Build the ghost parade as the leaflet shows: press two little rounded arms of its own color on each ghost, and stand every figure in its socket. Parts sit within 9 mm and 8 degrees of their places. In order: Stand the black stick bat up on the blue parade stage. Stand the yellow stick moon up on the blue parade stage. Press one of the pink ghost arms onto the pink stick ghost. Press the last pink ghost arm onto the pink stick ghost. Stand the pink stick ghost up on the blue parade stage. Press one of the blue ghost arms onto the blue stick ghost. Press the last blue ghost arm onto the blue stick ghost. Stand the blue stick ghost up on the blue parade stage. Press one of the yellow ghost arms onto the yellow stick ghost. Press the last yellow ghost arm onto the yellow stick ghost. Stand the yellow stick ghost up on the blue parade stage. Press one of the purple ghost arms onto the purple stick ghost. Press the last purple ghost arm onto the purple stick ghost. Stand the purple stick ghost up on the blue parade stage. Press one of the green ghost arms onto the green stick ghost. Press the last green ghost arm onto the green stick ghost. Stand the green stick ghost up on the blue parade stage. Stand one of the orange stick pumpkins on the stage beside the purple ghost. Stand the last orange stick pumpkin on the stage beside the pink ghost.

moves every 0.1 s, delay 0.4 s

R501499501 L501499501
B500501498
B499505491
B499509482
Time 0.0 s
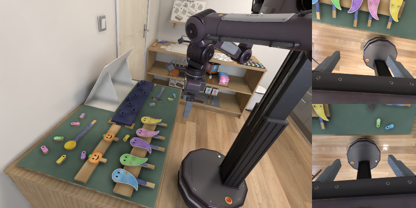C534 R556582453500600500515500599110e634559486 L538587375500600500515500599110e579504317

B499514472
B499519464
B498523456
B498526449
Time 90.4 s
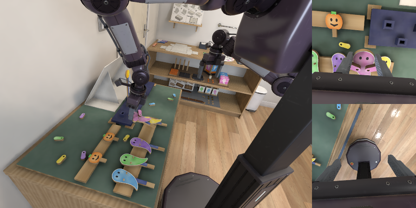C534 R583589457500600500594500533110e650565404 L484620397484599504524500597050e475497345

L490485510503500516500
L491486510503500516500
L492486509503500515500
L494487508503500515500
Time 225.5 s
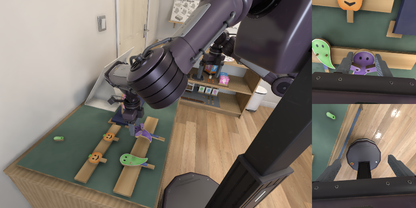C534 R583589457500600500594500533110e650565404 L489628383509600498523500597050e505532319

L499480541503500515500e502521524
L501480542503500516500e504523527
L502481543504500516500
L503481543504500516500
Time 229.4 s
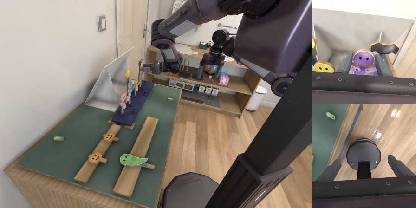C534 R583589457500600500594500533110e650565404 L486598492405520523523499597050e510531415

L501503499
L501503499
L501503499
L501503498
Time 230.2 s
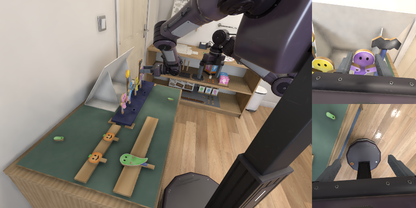C534 R583589457500600500594500533110e650565404 L486601492405520523523499597050e513532416

L501503498
L501502499
L500501499499499500500
L500501499
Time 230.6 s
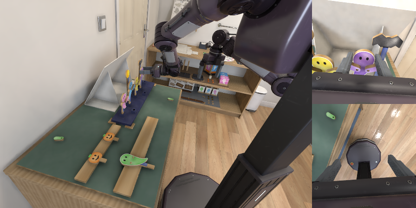C534 R583589457500600500594500533110e650565404 L486603492405520523523499597050e514533416

L501502498
L501502498
L501503498
L501499499
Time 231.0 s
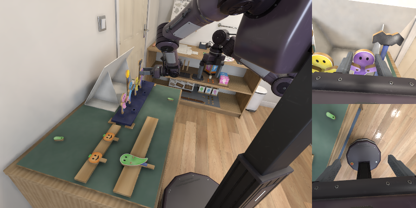C534 R583589457500600500594500533110e650565404 L486605492405520522523499597050e515534416

hold
hold
L500499498500500500500
hold
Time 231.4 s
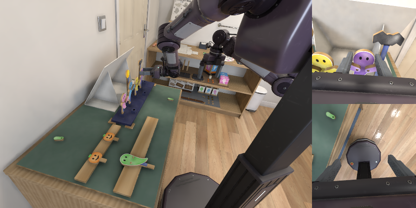C534 R584589457500600500594500533110e650565404 L486605492404519522522499597050e516534416

hold
L501499499499500500514
hold
hold
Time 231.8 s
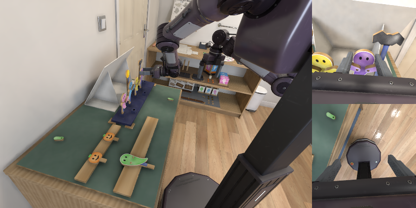C534 R583589457500600500594500533110e650565404 L486605492405520522523499597050e516534416

hold
hold
hold
hold
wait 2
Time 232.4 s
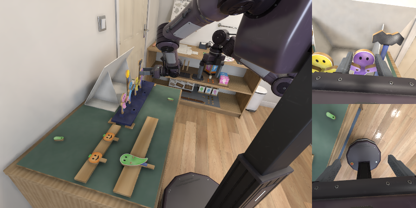C534 R583589457500600500594500533110e650565404 L486605492405520522523499597058e516534416

hold
L501498499
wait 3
L514496496
L526494494
L524497494500500499500
L516500496499500497500
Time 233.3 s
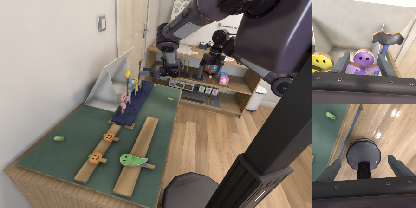C534 R583589457500600500594500533110e650565404 L486605492405521522523500597064e516534416

L515504496498500492500
L518508495498500488465
L521511493497500485500
L524512493497500484500
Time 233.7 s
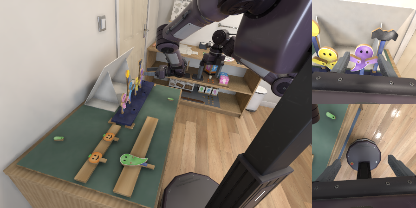C534 R583589457500600500594500533110e650565404 L494604490405522522523500597064e515535415

L524513493497500483500
L524514493497500483500
L523514493497500483500
L523514493496500482500
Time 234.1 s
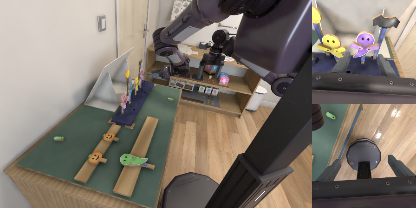C534 R583589457500600500594500533110e650565404 L502608487411541521523500597055e513537411

L522514493496500482500
L522514494497500483500
L523513494497500483500
L523513493497501482500
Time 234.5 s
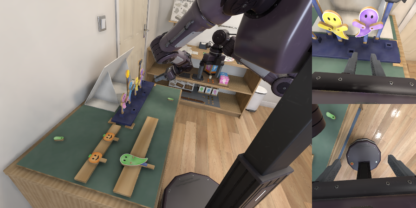C534 R583589457500600500594500533110e650565404 L513614484425564518523500597029e512543405

L522514493497501483500e513511492
L522515493497500483500e516509496
L522515494496500482500
L521515494496500482500
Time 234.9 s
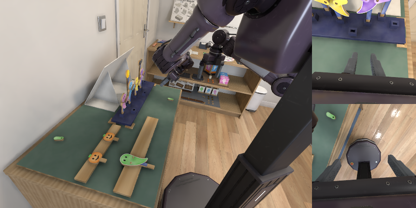C534 R583589457500600500594500533110e650565404 L522621481445582513523500597029e516549398

L521515494497500483500
L521516493497500483500
L520515493497500484500
L517515494497500487500
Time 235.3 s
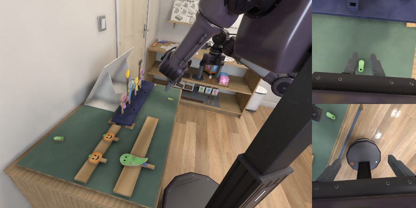C534 R583589457500600500594500533110e650565404 L531627478469595507524500597029e522554394

L512513496498500491500
L507509498500500495500
L503504499
L500501498500500500500
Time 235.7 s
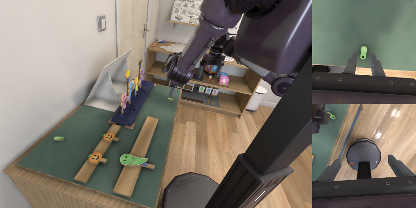C534 R583589457500600500594500533110e650565404 L540635475493600501523500597029e530557393

hold
hold
hold
hold
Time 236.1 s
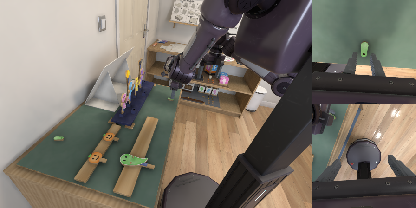C534 R583589457500600500594500533110e650565404 L542638475500600500524500597029e531557394

L501500499
L501502499
L501505500
L501507500500501500500
L501508499
L501508499
L501506499
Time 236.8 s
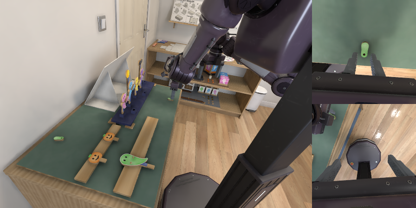C534 R583589457500600500594500533110e650565404 L542639475499600500523500597029e531557394

L501503500
hold
hold
L500499499500500500470
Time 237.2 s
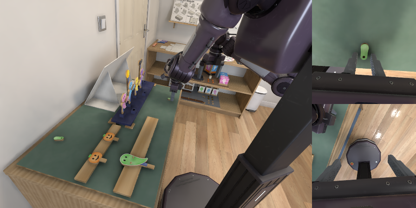C534 R583589457500600500594500533110e650565404 L542643475500600500524500597029e531556395

hold
hold
hold
hold
hold
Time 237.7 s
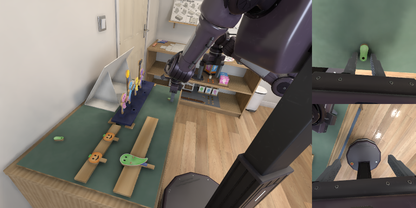C534 R583589457500600500594500533110e650565404 L542644475500600500524500597029e531556396

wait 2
L500491499
L500484499
L499485495500501500500
L498489490500502500500
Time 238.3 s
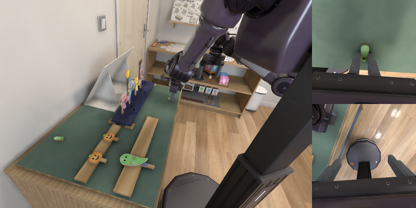C534 R583589457500600500594500533110e650565404 L542644475500600500524500597015e531556396

L493490481500505500500e494504486
L489489470500508500500
L486489460500510500500
L485491453499511500500
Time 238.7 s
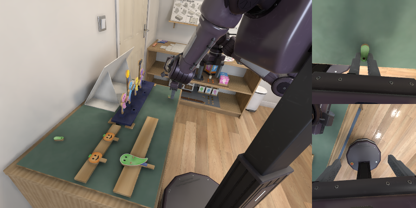C534 R583589457500600500594500533110e650565404 L542639474500600500525500597015e531557393

L484492451499512500500
L484493451499512500500e504506463
L483494450499512500500e513505460
L482496449499512500500e519503459
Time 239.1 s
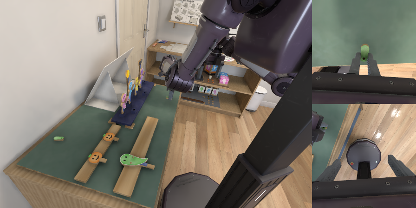C534 R583589457500600500594500533110e650565404 L536634460500600501538499593015e528560382

L482497450499512500500e519501460
L482497451500512500500e518498463
L482497451500512500500e517495463
L483498450499512500500e514491462
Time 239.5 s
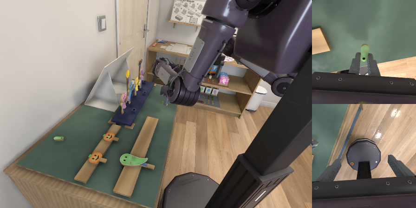C534 R583589457500600500594500533110e650565404 L527631439500600500554500584015e530563364

L484497449499512501500e502487460
L483497450500512501500e485480456
L483498451500512500500e481474455
L484500451500512500500e485470457
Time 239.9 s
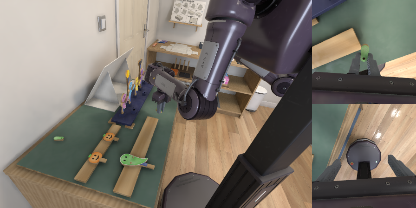C534 R583589457500600500594500533110e650565404 L518630418501600500569499573015e537562345

L485501452500512500500e490468460
L484500452500512500500e496469465
L483500453500512500500e503472470
L483502453500512500500e504473474
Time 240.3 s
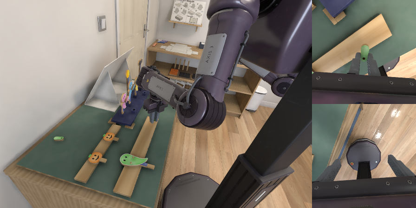C534 R583589457500600500594500533110e650565404 L510629396500600500581500559015e533553326

L483505452500512501500
L483507452500512501500
L485507457500511501500e504481486
L488508464500509500500e511493493
